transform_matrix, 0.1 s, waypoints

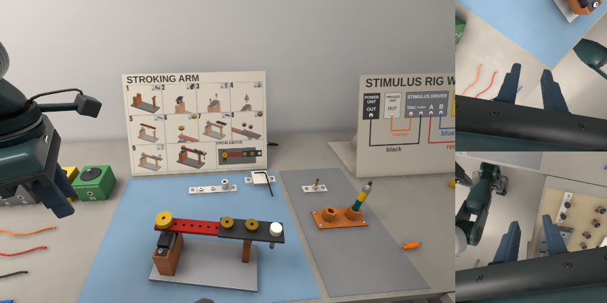R 179 -398 1080, -1 1 -100, 37 -93 -1, 33. L 352 223 1045, 1 -1 -100, -93 -38 0, 30. Base. Head -6 37. Camera 116 -9 1301, 79 -8 -61, -10 -100 0
right matrix: 0.928 0.374 -0.012 0.179 0.374 -0.928 0.006 -0.398 -0.009 -0.010 -1.000 1.080; gripper: 0.033
left matrix: 0.377 -0.926 0.006 0.352 -0.926 -0.377 -0.009 0.223 0.011 -0.002 -1.000 1.045; gripper: 0.030
base: 0.000 0.000 0.000
head: -0.100 0.650

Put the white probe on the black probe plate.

right matrix: 0.929 0.371 -0.011 0.178 0.371 -0.929 0.008 -0.398 -0.007 -0.012 -1.000 1.081
left matrix: 0.550 -0.835 0.007 0.357 -0.835 -0.550 -0.007 0.279 0.010 -0.002 -1.000 1.047
head: -0.113 0.650
